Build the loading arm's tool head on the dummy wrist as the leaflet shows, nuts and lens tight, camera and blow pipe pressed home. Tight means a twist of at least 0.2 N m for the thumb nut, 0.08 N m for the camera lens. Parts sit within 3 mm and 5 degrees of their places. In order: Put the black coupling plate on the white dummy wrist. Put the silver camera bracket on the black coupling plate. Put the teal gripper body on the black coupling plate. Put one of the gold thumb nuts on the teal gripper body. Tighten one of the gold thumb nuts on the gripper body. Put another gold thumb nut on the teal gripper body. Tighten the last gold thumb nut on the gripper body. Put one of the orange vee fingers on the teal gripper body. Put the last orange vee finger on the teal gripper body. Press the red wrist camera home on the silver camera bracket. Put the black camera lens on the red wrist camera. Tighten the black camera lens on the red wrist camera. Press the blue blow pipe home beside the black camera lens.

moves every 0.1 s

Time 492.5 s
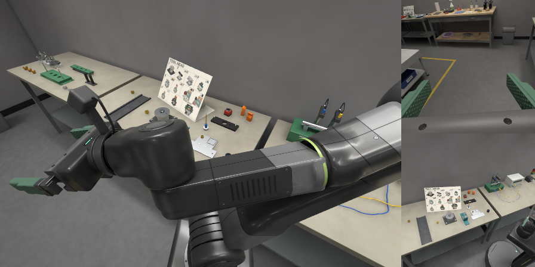C543 R431562301406529519521504598110e576534295

hold
R503504506500505498500
R508508514499512496500
R511511519498517496500
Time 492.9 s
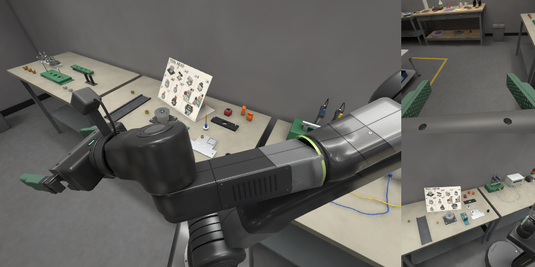C543 R434565305410533529532504595110e575534299

R513512521498519495500
R513512521498520495500
R513511520497520495500
R513511520497520495500
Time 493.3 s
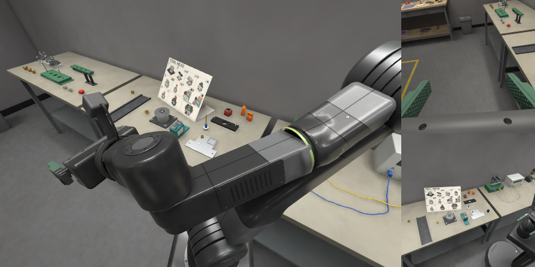C543 R440569313424540551558504582110e570532309

R514512520497520496500
R515512519497520496500
R515512519496519496500
R514512519496519496500
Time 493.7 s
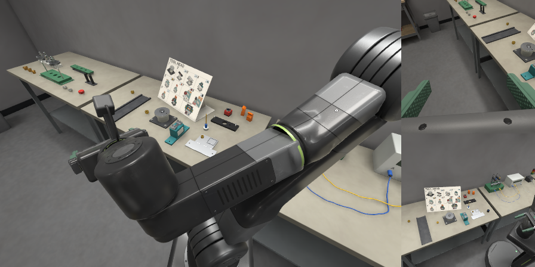C543 R446575321444547568578504562110e564528309

R515512518496520496500
R515512517496520497500
R515511518496520498466
R515511518496519498500
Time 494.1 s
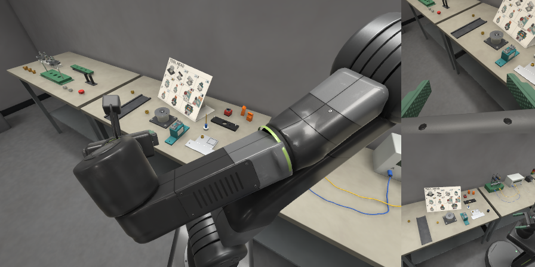C543 R452579329467553578593504537110e557522302

R515512517496519498500
R516512516496519498500
R516511516495520499500
R515511516495520500500
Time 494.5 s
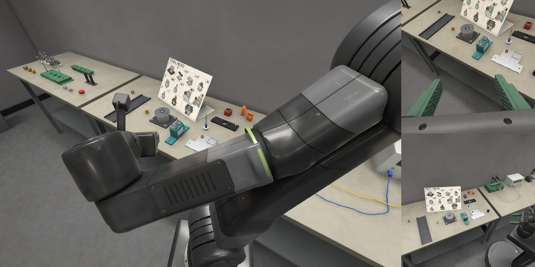C543 R459584336491559580600504509076e550518293

R515511516496519500500
R515511516496519499500
R516511515496519500500
R515511515496519500500
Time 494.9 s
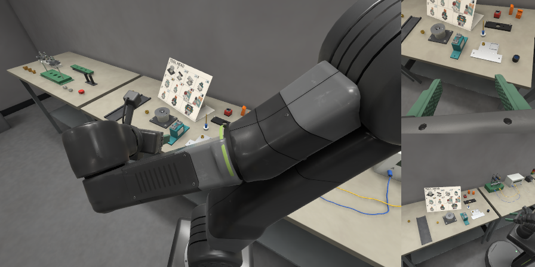C543 R466590343513564576598503480076e540514285

R515512515496519501500
R515512515497520501500
R515511514497520501500
R515511514497519501500
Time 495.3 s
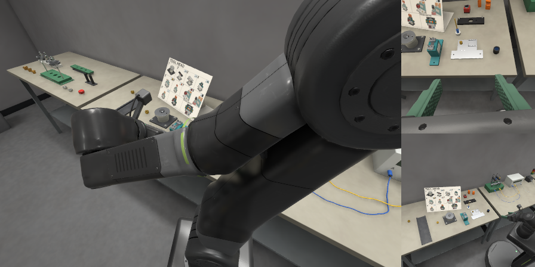C543 R472594349533568565588503452076e528511281

R514511514497519501500
R514511514498519502500
R514511514498520502500
R515510514498520502500
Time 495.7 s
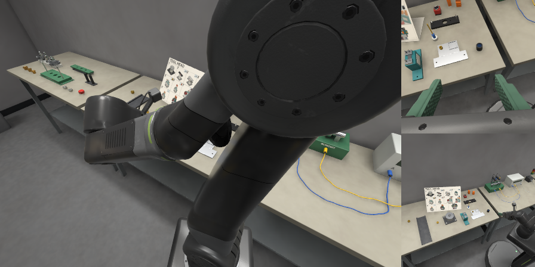C543 R478599355548572550570503429076e516509282

R514511514498519502500
R514511513498519502500
R514511513499519502500
R513510513499519502500
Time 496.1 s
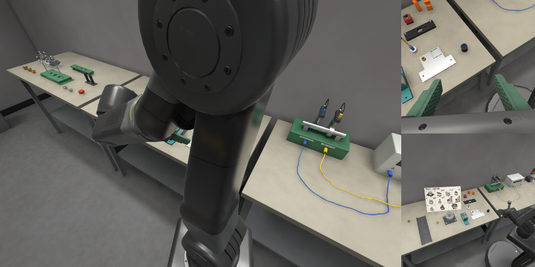C543 R484604361558574533547503412076e505509288

R513511513499519501500
R513511513499520501500
R513511513500520502500
R513510513500519502500
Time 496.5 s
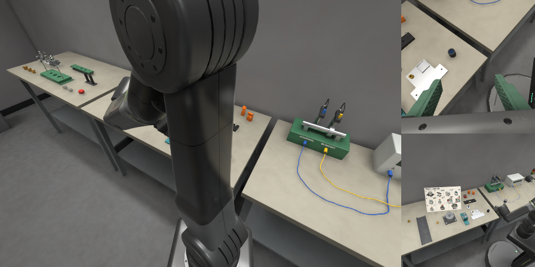C543 R490609366563576514519502402076e496510297

R513510513500519502500
R512511513500519501500
R512511513500519501500
R512511513500520501500
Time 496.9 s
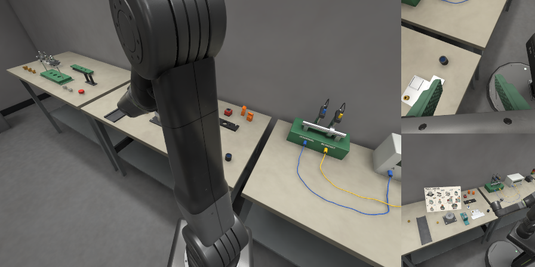C543 R494614372563578496491502400076e490512308

R512510513500520501500
R512510513500519501500
R511510512500519501500
R509508509500514500500
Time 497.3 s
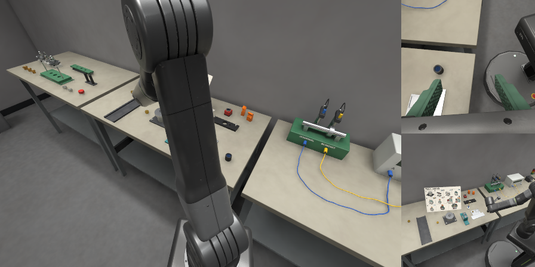C543 R499618377558578478463501407076e487516320

R504504504501506500500
hold
R501498498500500500500
R501499499
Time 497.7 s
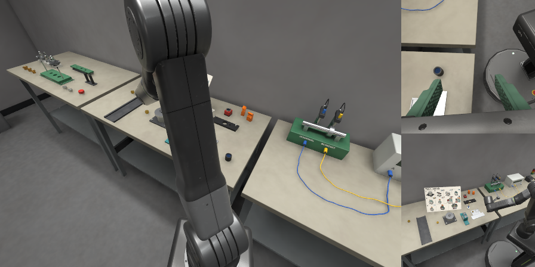C543 R499619378557578476460502408076e487517322

hold
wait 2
R501499498
hold
hold
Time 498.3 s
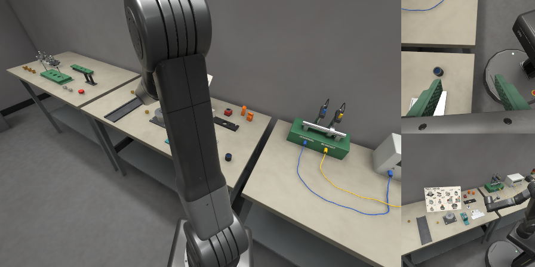C543 R499619378558578476460501408076e487517322

R502500500500502500500
R505504505500508500500
R509508510500515501500
R511511513500519501500
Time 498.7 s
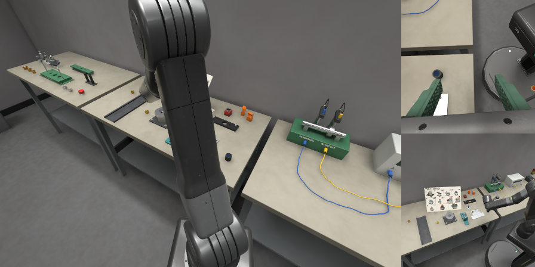C543 R501621380554579470450501413076e487519327

R512511514500520500500
R511510513500520500500
R510510513500520500500
R510510513501520500500
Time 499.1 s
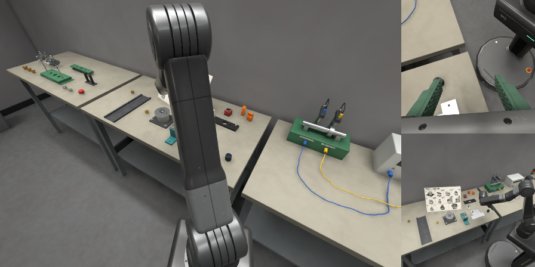C543 R506625386543578455427501432076e489525339

R510510513500519500500
R510510513500519500500
R510511514500520500500
R510510514499520499500
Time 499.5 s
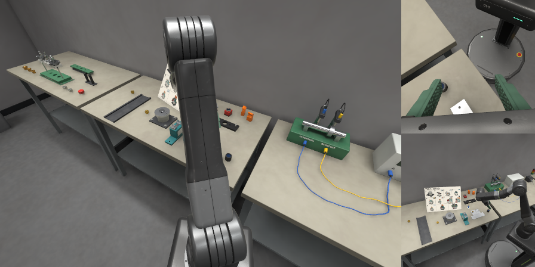C543 R509630392528578444410501456076e493531349

R509510514499519500500
R509510514499519500500
R509510514499520500500
R509510514499520500500
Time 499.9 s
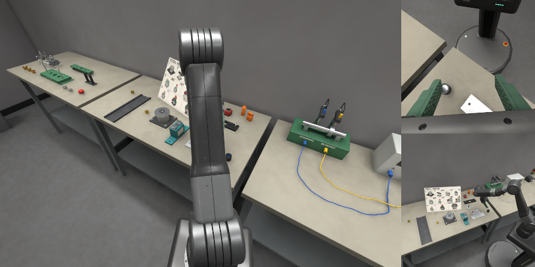C543 R513635399511577437401501484076e499538359

R509510514499519500500
R509510515499519500500
R509510515499520500500
R509510515499520500500
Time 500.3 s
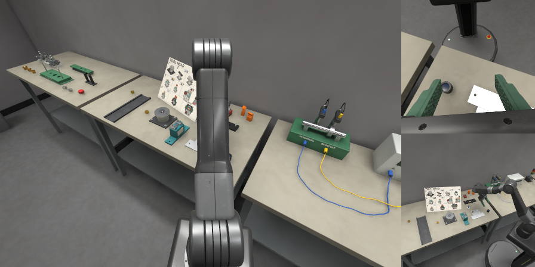C543 R517639406492576435401501514076e506545366

R509510516499519501500
R508510516498519501500
R508510516498520501500
R508510516499520501500
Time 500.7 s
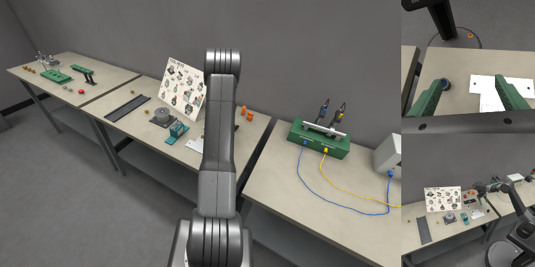C543 R520644413473574438409501541076e514553372

R509509516499520501500
R509509517499520501500
R509510517499519502500
R509510518499519502500
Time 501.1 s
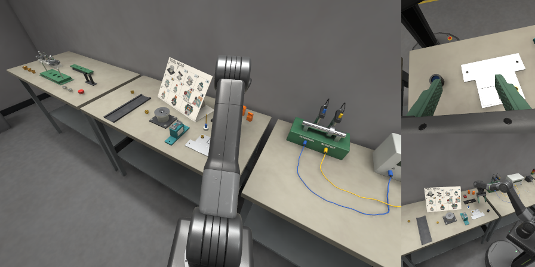C543 R524648421455572447425501566076e522559375

R509510518498520502500
R509509518499520502500
R509510517499520502500
R509509518499520502500
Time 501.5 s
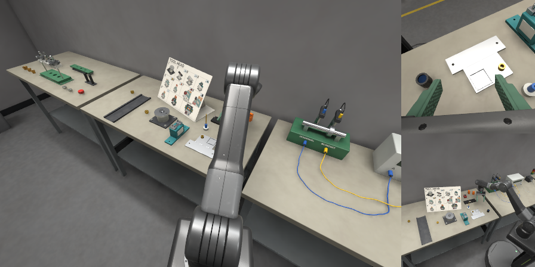C543 R528653429439569461447501585076e530565377

R509510519500519503500
R509509519500519503500
R510510518500520502500
R510509519500520502500
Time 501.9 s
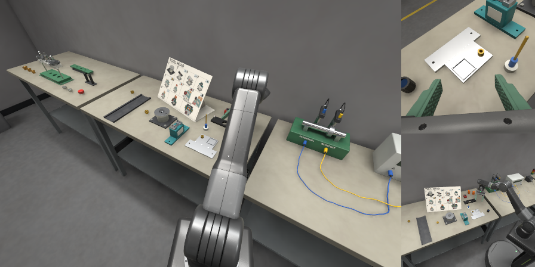C543 R532657437428566480473501596076e537569377

R510509519500520503500
R510510519500520503500
R511510519500520502500
R511509519501520502500
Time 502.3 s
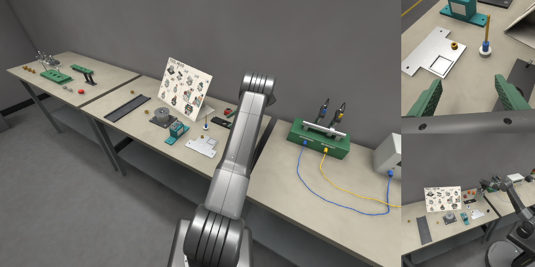C543 R536662446423563501502501600076e543572377

R511509519501519503500
R511509519501519503500
R511510520501520502500
R511510520501520502500
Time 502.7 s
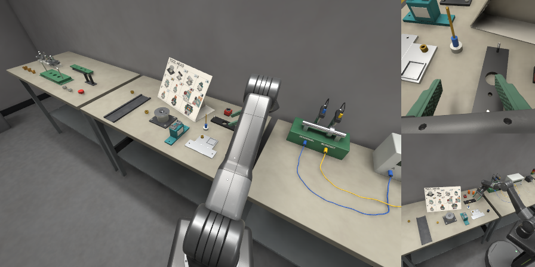C543 R541666455424560524531501595076e547573376

R511511519501519502500
R507512517502517502500
R503512514502514501500
R500507508501508500500
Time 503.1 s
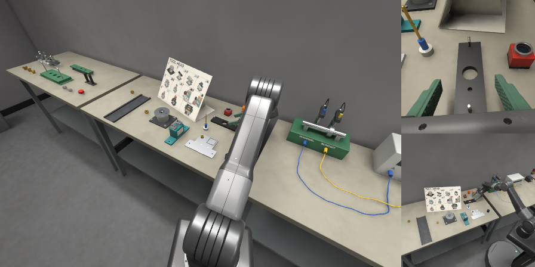C543 R545671462430557543553500585076e548575376

hold
hold
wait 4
R498499499
hold
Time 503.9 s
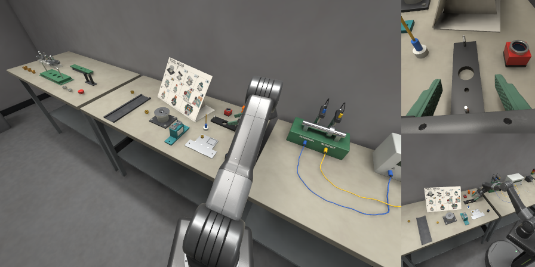C543 R544672463432557545555500583076e548575376

hold
hold
R492506502500501500500
R485512504
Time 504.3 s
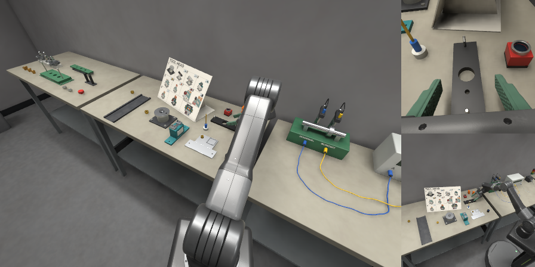C543 R542674464432557546556500583076e547575376

R484515505
R488514506
R491513505
R492510504
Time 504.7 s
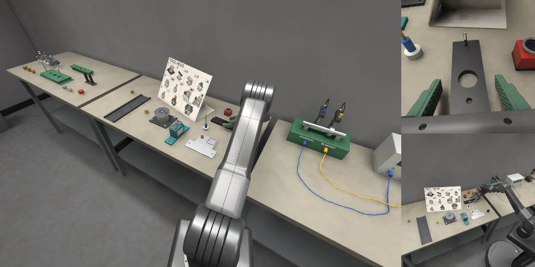C543 R538680466432557546556500583076e545580379

R494507502
R496504502
R498502501
hold
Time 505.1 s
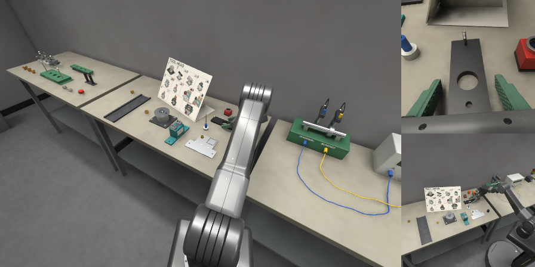C543 R536682467432557546556500583076e544582380

hold
R499499498500500500460
R499499499500500500460
R500499499500500500460
hold
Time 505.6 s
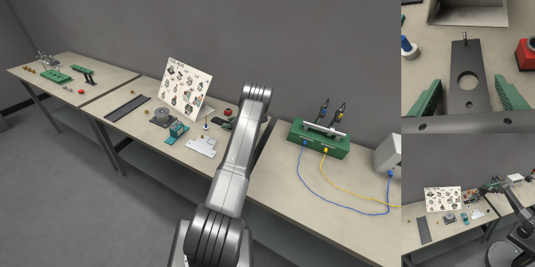C543 R536682467432557546556500583076e544582380

hold
R499499499500500500460
R499499499500500500490
R499499499500500500490
R499498499500500500490
R499495499
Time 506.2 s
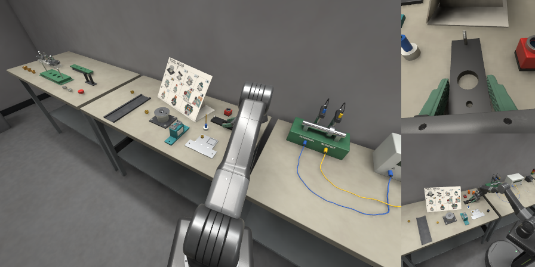C543 R536682467432557546556500583054e544582380

R499490499
R500482499
R500477499
R500482499
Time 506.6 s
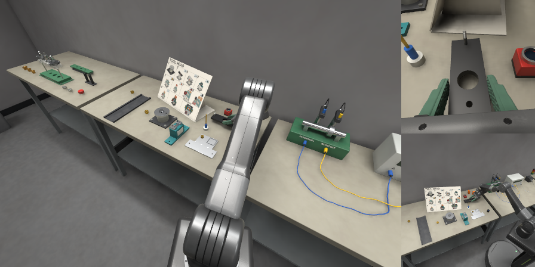C543 R536675467432558546556500583054e544577379

hold
hold
hold
R494480492
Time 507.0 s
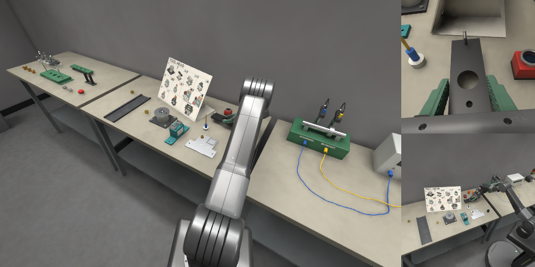C543 R536674467432558545556501583054e543576378

R489461483
R486451477501500500500
R484453475
R481454476
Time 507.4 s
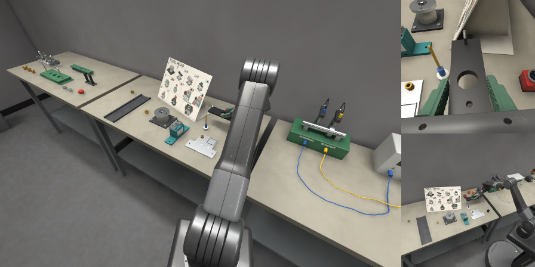C543 R530655458432557546556500583054e539558370

R477455477
R468460484500498500500
R460466494
R453478505
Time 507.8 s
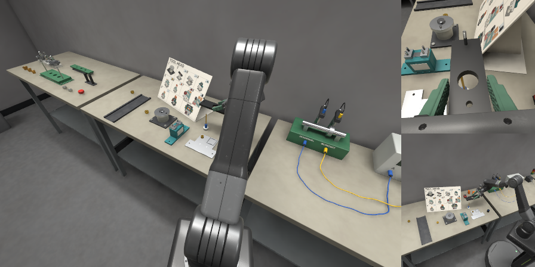C543 R516639453432558545555500583054e531544361

R450488513
R449496518
R450498520500499501500
R450498521
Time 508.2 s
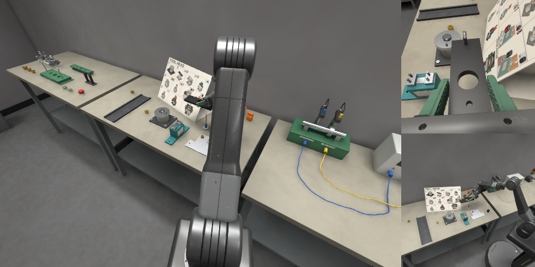C543 R495638461431557544554501584054e519543363

R450498521
R450498520501500500500
R451499519
R451502518
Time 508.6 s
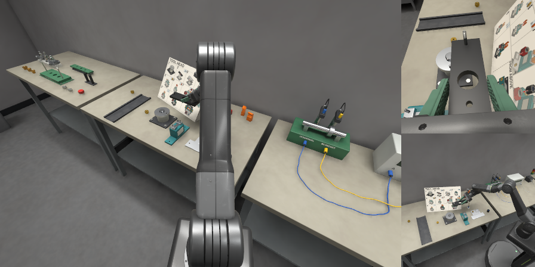C543 R473638470431558544554500584054e508547367

R450506517500499500500
R450512514
R452517511
R455522507501500501500
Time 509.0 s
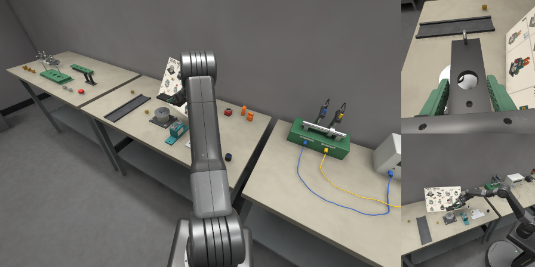C543 R452645476431558543553500585054e497554372

R458525504
R466526502
R475525502
R487521501
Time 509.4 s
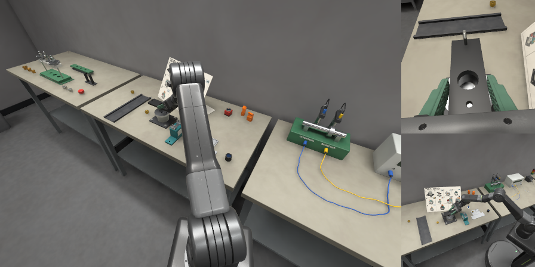C543 R438656477431558543553500585054e488563377

R495516499
R501508498
hold
hold
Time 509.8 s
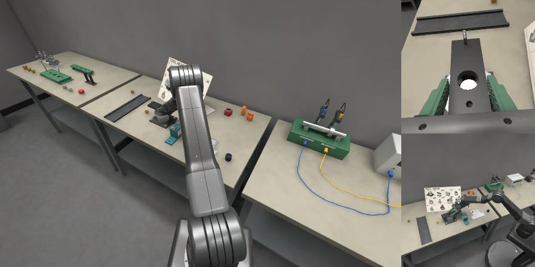C543 R438660477431557543553500585054e487566378

R501498499
hold
hold
R502498499
R503498499
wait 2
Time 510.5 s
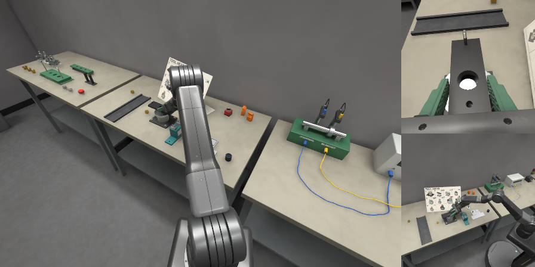C543 R438660478431557543553500585054e487566378

hold
R501499497500499500500
R501500496
R502501497
R502501498
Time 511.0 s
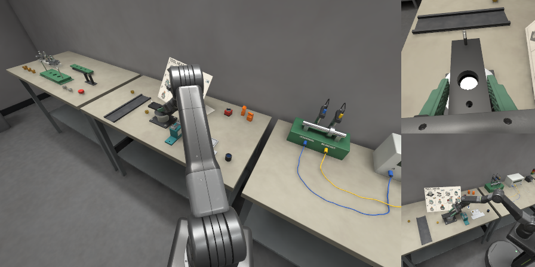C543 R439661477430558543552500585054e487567378

R501501499
R500501499
R500501499
R501501498
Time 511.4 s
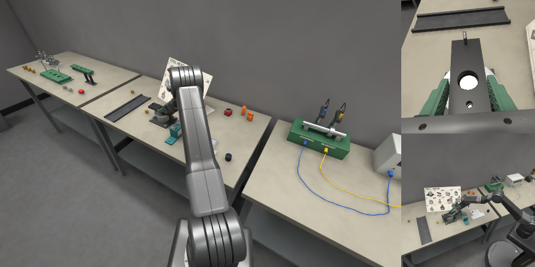C543 R438662477430558543552500585054e487567379

R501502498
R501503499
R501504499
R501503499
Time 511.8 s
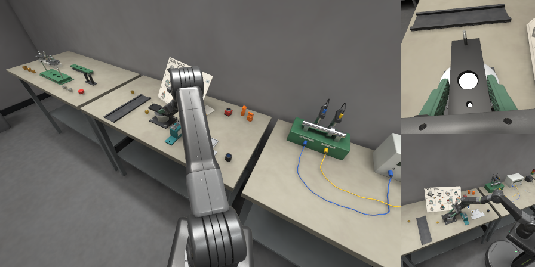C543 R439664477430558543552500585054e487569379

R501501498
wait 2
R501500499500500500510
R501500499500500500508
hold
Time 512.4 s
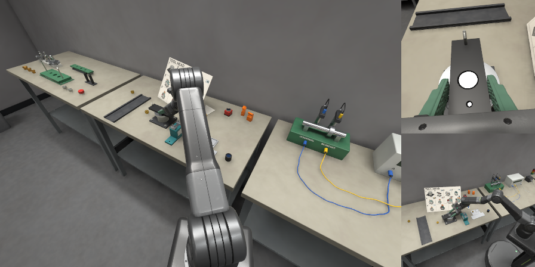C543 R439664477430558543552500585054e487569380

hold
hold
hold
R502496498
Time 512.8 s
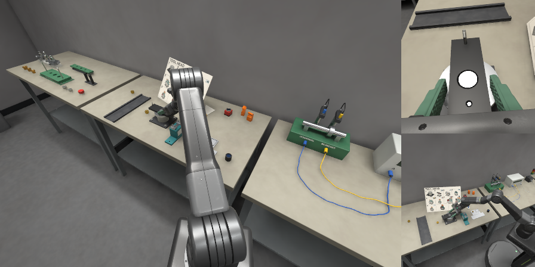C543 R439665477430558543552500585062e487569380

R508485494
R515472490
R515459490
R511453492
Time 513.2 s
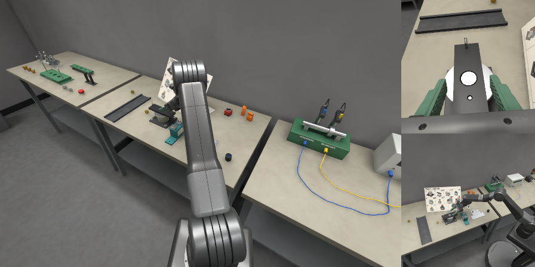C543 R443654474430557543553500585062e490560376

R506450495
R502449498
R499449500
R499449500
